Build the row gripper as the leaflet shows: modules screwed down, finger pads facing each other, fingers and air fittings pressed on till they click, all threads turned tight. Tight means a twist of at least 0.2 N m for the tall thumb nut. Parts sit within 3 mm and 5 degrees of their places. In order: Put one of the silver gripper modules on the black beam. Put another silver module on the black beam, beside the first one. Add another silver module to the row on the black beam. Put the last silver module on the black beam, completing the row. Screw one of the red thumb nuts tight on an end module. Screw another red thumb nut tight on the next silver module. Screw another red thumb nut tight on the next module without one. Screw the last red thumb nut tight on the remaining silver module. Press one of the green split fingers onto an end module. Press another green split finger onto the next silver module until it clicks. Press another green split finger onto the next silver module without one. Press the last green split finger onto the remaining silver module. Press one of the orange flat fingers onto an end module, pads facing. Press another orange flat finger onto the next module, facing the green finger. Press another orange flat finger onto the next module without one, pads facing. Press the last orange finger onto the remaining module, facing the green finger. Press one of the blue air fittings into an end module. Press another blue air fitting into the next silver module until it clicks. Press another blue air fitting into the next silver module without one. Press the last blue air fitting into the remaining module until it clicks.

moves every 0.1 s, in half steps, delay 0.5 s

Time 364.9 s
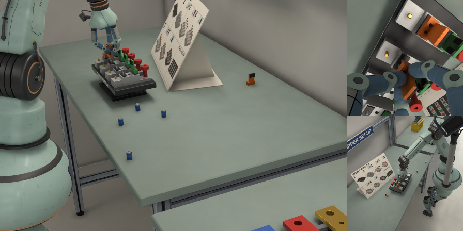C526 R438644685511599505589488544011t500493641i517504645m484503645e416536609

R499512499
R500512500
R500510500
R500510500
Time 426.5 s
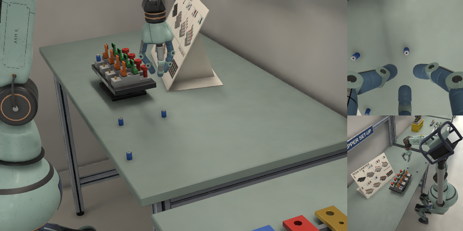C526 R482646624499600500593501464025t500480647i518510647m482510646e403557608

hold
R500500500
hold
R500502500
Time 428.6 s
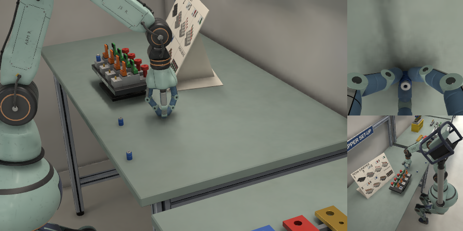C526 R483674622499600500592501461009t500488645i511506645m489506645e414561610

R500454500
R500426500
R500408500
R498396504500498500500
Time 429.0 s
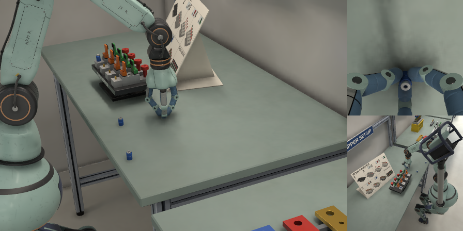C526 R483674622499600500592501461009t500488645i511506645m489506645e414561610

R492392512500494500500
R474404531500488500500
R457424551500480503500
R442454570500470503500
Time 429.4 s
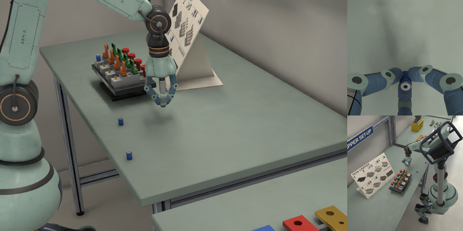C526 R483659622500600500592500461009t500488645i511506645m489506645e407558608

R434478582501466501500
R428492588503464503500i486494492m515494491
R425500588503462503500
R427502589503462503500
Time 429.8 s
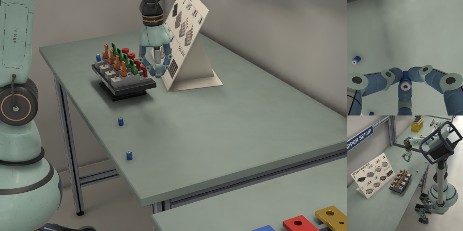C526 R477639628500600500595500469009t500488645i511506645m489506645e396556606

R427502589503462503500
R425502590503462503500
R427502589503464503500
R427506589504464504500
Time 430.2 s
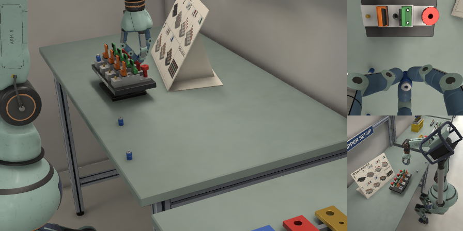C526 R462636646499600500600501496009t500488645i511505645m489506645e391555602

R428514585505464503500
R437534574504468502500i485495492m515494492
R451552557503476503500
R474556534503486503500
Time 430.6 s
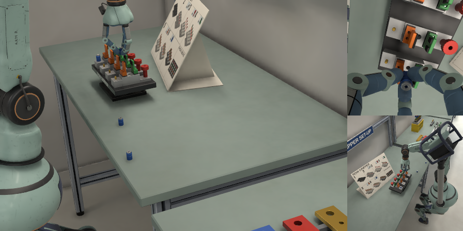C526 R446636665499600500597501523009t500488645i511506645m489506645e393555601

R491548514
R497528503
hold
hold
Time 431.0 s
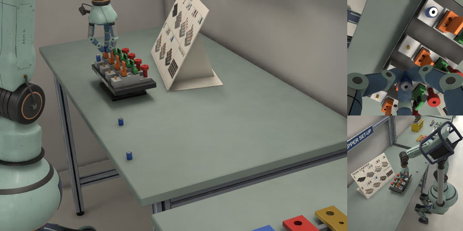C526 R433642681497600501589502545009t500489645i511506645m489506645e398556606

hold
R499502501500500497500
R497506500500500494500
R496510498500500494500
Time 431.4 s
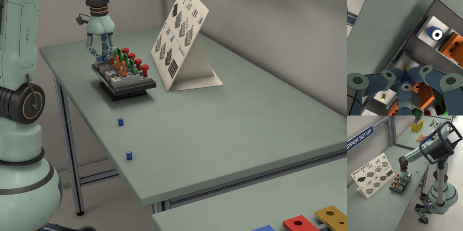C526 R432649682497600502588502547009t500489645i511506645m488506645e399556608

R496512498500498494500t500509496m516495491
R497512500
R500510500
R500510500
R500512500
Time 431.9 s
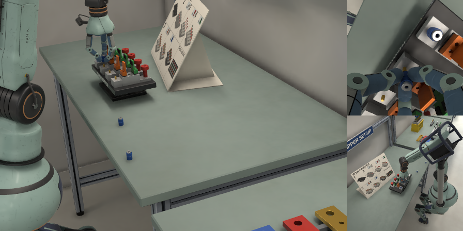C526 R432649682499600502589500547009t500489645i511506645m488506645e398556607

R500510500
hold
hold
R500502500t500511494i482494490m518492489
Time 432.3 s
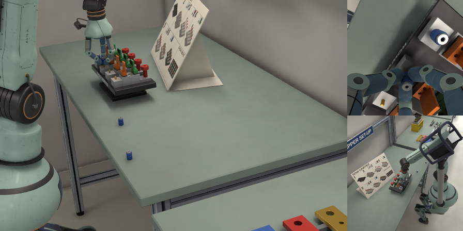C526 R431652682501600502588498547009t500489645i511506645m489507645e399556608

R500506500t500519488i472488480m528486479
R500512500t500524484i467484473m533483472
R500516500t500523484i466484472m533483471
R500518500
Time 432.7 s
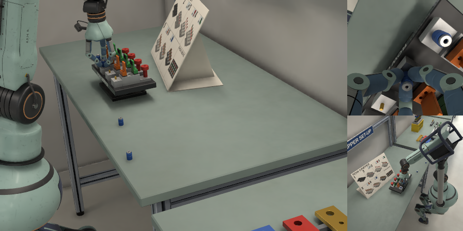C526 R431653682501600502588498547009t500489645i511506645m489507645e399556608

R500522500i468481472m531481473
hold
R500524500
hold
R500524500
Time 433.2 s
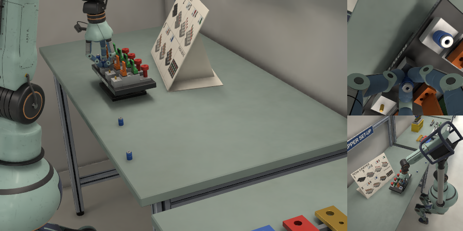C526 R431654682501600503588498547007t500491644i511506645m490507644e399556608

hold
hold
R500526500t500524484i467482471m532481472
R500528500i466482471
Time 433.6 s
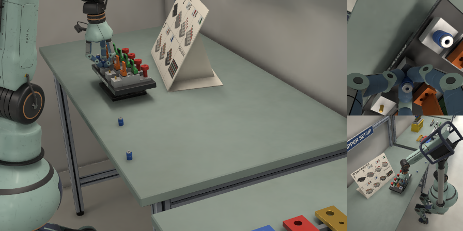C526 R431654682502600503588497547007t500490643i511505644m489506644e399556608

Rt500524483
hold
R500530500
hold
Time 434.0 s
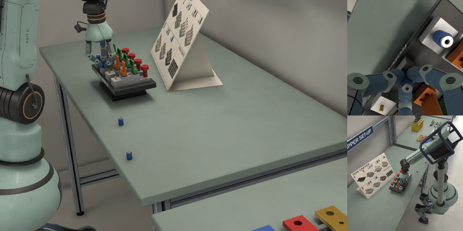C526 R431654682501600503588497547007t500490643i511505644m489506644e399556608

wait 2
R501506501
R500508500
R500502500
R500494500t500519488i473488480m526484479
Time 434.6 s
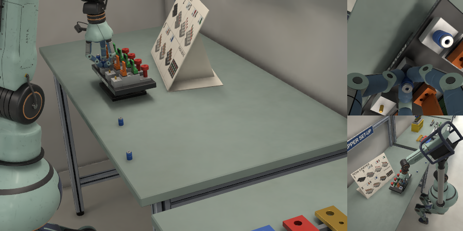C526 R431654682502600503588497547007t500490643i511505644m489506644e399556608

R500494500t500506497i489497495m509492495
Rt500499500i499502500m498498500
Rt500497500i501503500m496500500
Rt500495500i502503499m495501500
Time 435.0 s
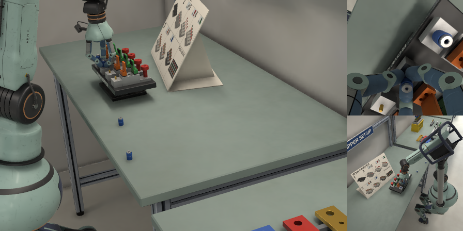C526 R431654682501600502588498547007t500491643i512502644m491509644e399556608

Rt500491501i505506500m492502501
Rt500491502i506507501m492502501
Rm494502502
Rt500497502
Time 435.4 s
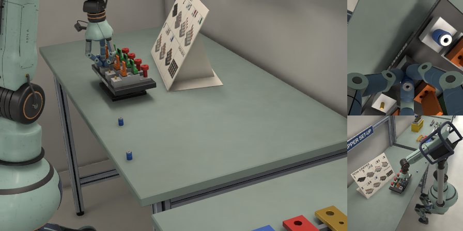C526 R431653682501600502588498547012t500488644i514504645m489509645e399556608

Ri501501501m497502501
Rt500499501m497503501
hold
Rm498503501
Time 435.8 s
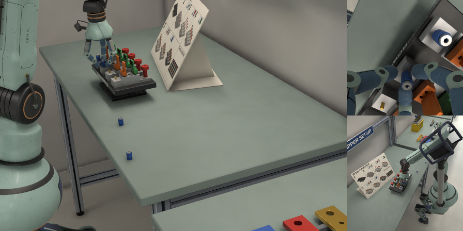C526 R431653682501600502588498547027t500479645i519510645m482510645e399556608

R501498501
R501490501497500500500m499503501
R503480503
R503474503499500501500m501500500
R501474501497500503500
R500486500
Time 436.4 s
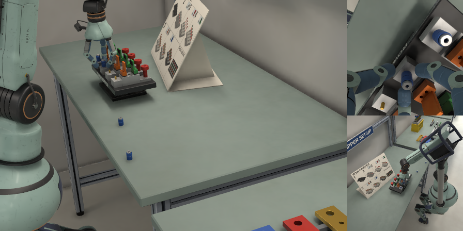C526 R431653682501600502588498547031t500477647i520511646m479511646e399556608

R501496501m501499500
hold
Rt500505500i496498500m505497500
Rm505497500
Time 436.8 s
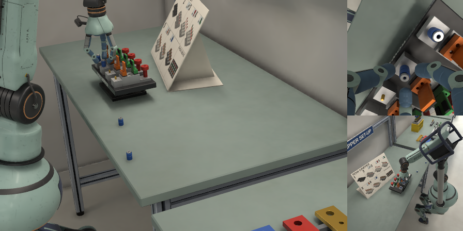C526 R432648682500600500588500547031t500477647i520511646m479513647e399556608

Rt500505500i496498500m505497500
Rt500505500i496498500m505497500
Rt500505500i496498500m505497500
Rt500505500i496498500m505497500
Rt500505500i496498500m505496499
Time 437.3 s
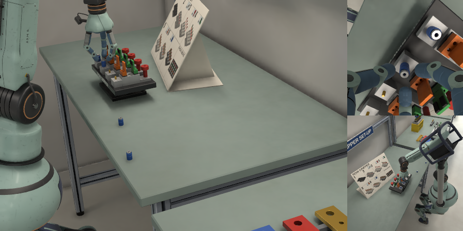C526 R432647682500600500588500547027t500479647i519511647m481511647e399556608

Rt500505500i496498500m505496499
Rt500505500i496497500m505497500
Rt500505500i496497500m504498500
Rt500505500i495497500m505498500
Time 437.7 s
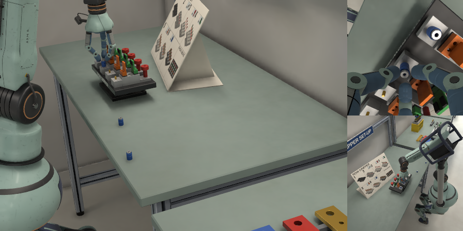C526 R432647682500600500588500547015t500486647i514508647m487508647e399556608

Ri495498500
Rt500502499m502498499
Rt500515492i484491489m517489488
Rt500524484i472484477m529483476
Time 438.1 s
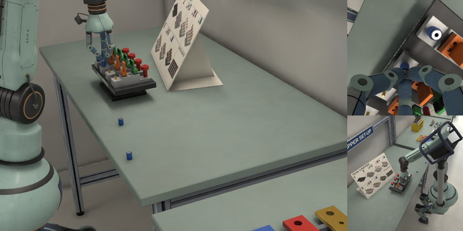C526 R432647682500600500588500547003t500491647i510506647m492504647e399556608

Rt500526483i471483475m530482474
Rt500526482i470482473m531481472
R500504500i471483474
R500508500
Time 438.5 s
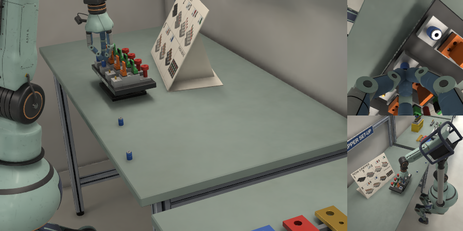C526 R432647682500600500588500547000t500493648i507504648m494504648e399556608

R500514500i470482473m532481471
R500520500t500528480i468481470m533480468
R500522500
R500524500
R500524500i469481471m533480469
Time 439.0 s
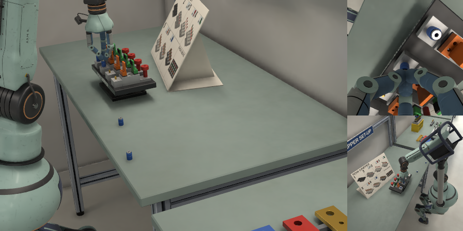C526 R432647682500600500588500547000t500495647i506504647m495504647e399556608

R500526500t500527481
hold
Rm533480470
Ri469482471
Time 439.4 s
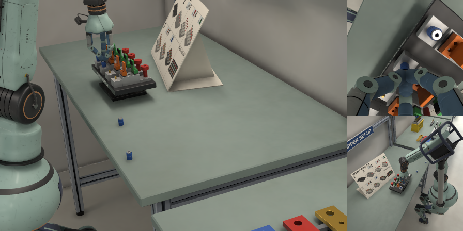C526 R432648682501600500588499547000t500495647i506504647m495504647e399556608

hold
hold
R501498501t500524483i472483475m530482473
R500494500t500513491i483490487m518489486
Rt500491498i505502497m495502497
Rt500485500i512507500m487507500
Rt500486501
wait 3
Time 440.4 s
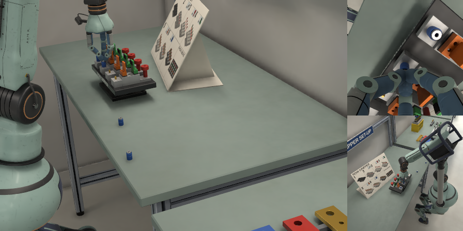C526 R432647682500600499588500547000t500494646i506504647m495504647e399556608

hold
R500502500
R500514500
R500526500
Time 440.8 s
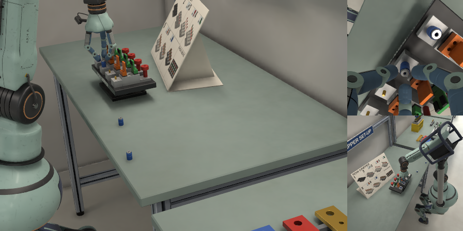C526 R432647682500600500588500547024t500480647i517510646m483510647e399556608

R500530500
R500528500
R499516499
R500506500
hold
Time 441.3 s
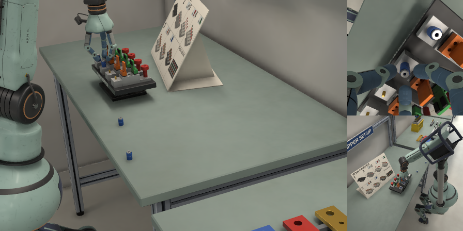C526 R432649682500600500588500547026t500479647i518511647m482511647e399556609

Rt500506500i496497500m504500501
hold
Rt500506500i496497500m505500501
Rt500506500i495497500m505499500
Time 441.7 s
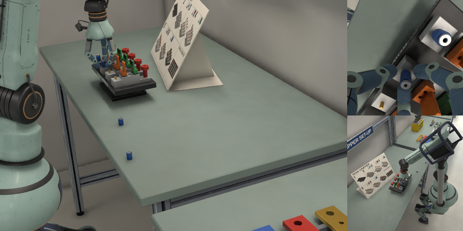C526 R432653682500600500588500547024t500479647i518511647m483508646e400557610

Rt500506500i495498500m505498500
Rt500501500i495498500m505498500
Rt500505497i495497497m505498497
Rt500511494i488493493m512494493
Rt500516491i482490488m518490487
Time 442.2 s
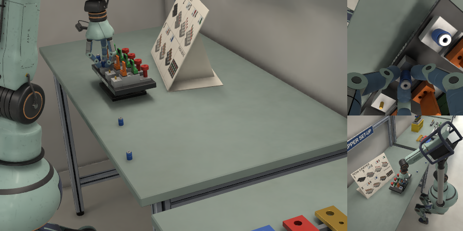C526 R432653682500600500588500547015t500485647i514508647m487507647e400557610

Rt500516491i481490488m519489487
Ri482490488
hold
hold
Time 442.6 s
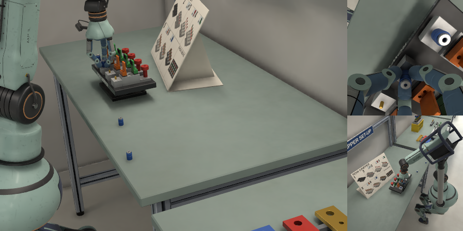C526 R432653682500600500588500547011t500487647i512507647m489506647e400557610

Ri482491489
R500498500
R500496500
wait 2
Rt500508496i490495495m510494494
R500500500t500499500i499500500m501500500
Rt500498500i502501500m498501500
Rt500496500i504502500m497502500
R500500500t500492499i507504499m494504499
Rt500493500i506504500m493504500
Ri503503500m493505500
Rt500499500m494505501
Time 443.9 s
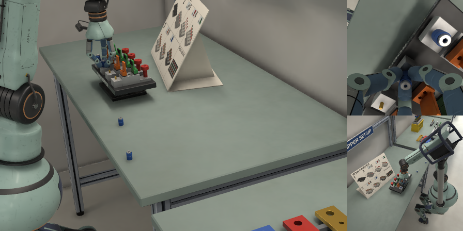C526 R432653682500600500588500547012t500486647i513507647m488507647e400557610

R501498501m495505501
R501482499
R503464495500504500500m496505502
R505452482500516500500m500501501
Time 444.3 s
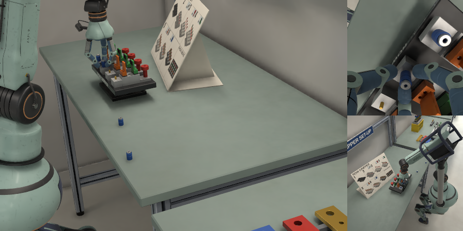C526 R432653682500600500588500547025t500479647i519510646m483508645e400557610

R511450464500530500500i500499500m503498500
R516464440500546500500t500503499i496497498m505496498
R520484423500560500500t500500501i500499500m503498499
R524496415500568500500t500505498i494497497m506496497
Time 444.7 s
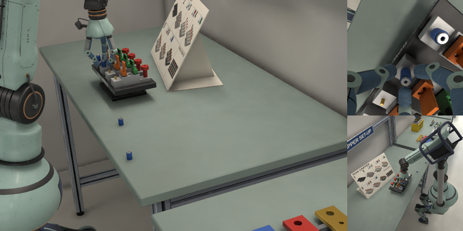C526 R432649682500600500589500546029t500479646i518511646m479513646e399556608

R524500412499570501500t500499501i502501501m499501501
R524502412497570500500i501501501m499500501
R524502412499570499500t500497501i503502502m498501502
R525500411499570499500
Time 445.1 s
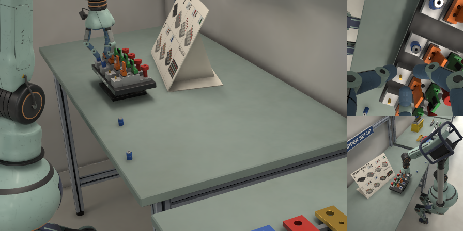C526 R435642670500600500599500515023t500481646i516509645m482510646e393555598

R525500411497570500500
R525502411497570500500
R525502411499570499500
R525508411499570499500
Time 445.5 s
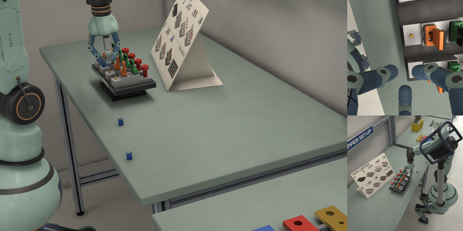C526 R440642651500600501593501463024t500480647i517510646m482510646e382555591

R525516411497568500500
R523540421497562500500
R518564433497552500500
R513580457497534500500
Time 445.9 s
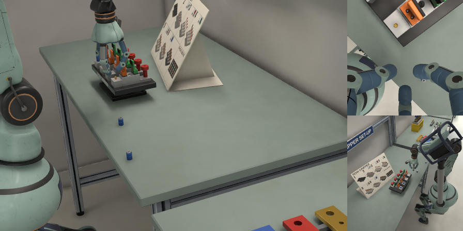C526 R446642632500600501562501421025t500479647i518510646m482510647e372555594

R507584478497518500500
R502570490
R500548497
R500524500
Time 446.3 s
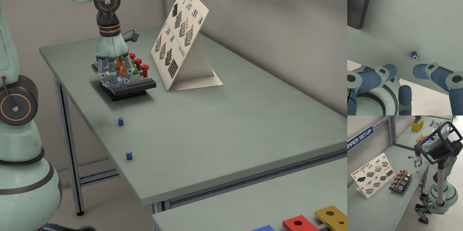C526 R450650615500600501520501402025t500479647i518510646m482510647e371555603

hold
hold
hold
R499518501
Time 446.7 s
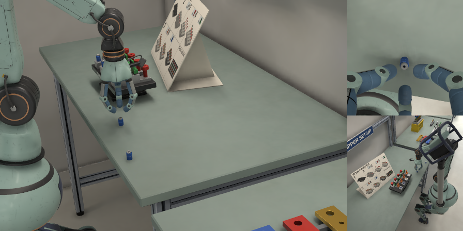C526 R451665612499600500512500401025t500479647i518510646m482510647e380554604

R496534501501500499500t500505500i496498500m505497500
R496538501
R497532500t500505500i496497500
R500518500t500502499i497498498m504498498
Rt500506497i492495496m509495496
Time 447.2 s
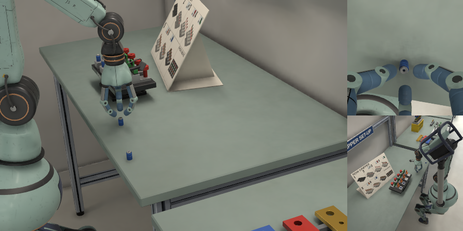C526 R451666612500600500512500401025t500479647i518510647m482510647e381554605

R500500500t500502499i497498498m504498498
Rt500506498i492496497m508495496
Rt500511496i486493493m513493493
Rt500512495i485492492m514492492
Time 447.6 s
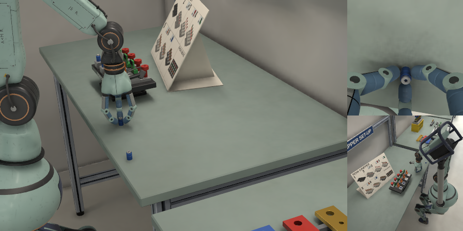C526 R451674612500600500512500401016t500484647i514508647m487508647e385554605

hold
Rm514493492
Ri486491491
Rm514494492
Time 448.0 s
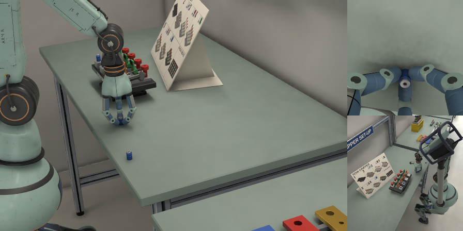C526 R451674612500600500512500401011t500486646i512506645m489506645e385554605

R500498500
R500482500
R500462500
R499438501500498500500
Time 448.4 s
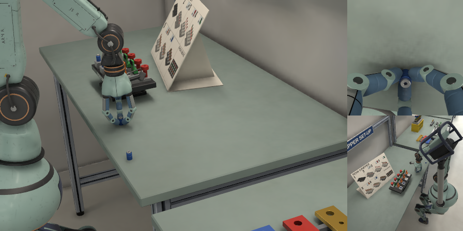C526 R451674612500600500512500401009t500488646i511507645m490505645e385554605

R498420507499494501500
R496412522499478501500
R492416539501460501500
R488436553501446504500
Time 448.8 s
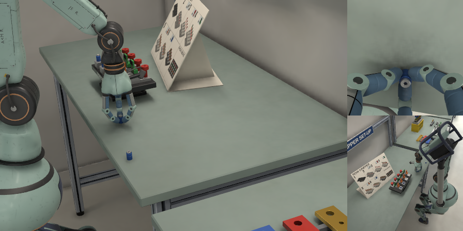C526 R451670612500600500512500401009t500488646i512506645m490505645e382554605

R488456564501436504500
R489474569503432503500
R486484569503430503500
R486490569503430503500
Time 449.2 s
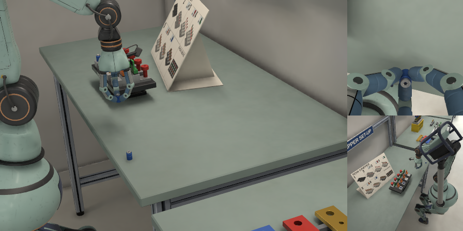C526 R450652617500600500528500404009t500488646i512506645m490505645e371555601

R484492570503430503500
R484494570503432503500
R486492569505432503500
R486492569505430503500
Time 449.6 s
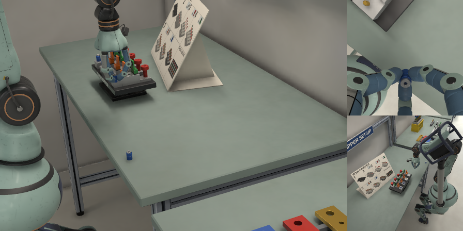C526 R447644630499600500570501429009t500488646i512506645m490505645e373555595

R486492569505432503500t500510494i485492491m514495492
R486494569505432503500
R486498566504434502500
R487510557504442502500
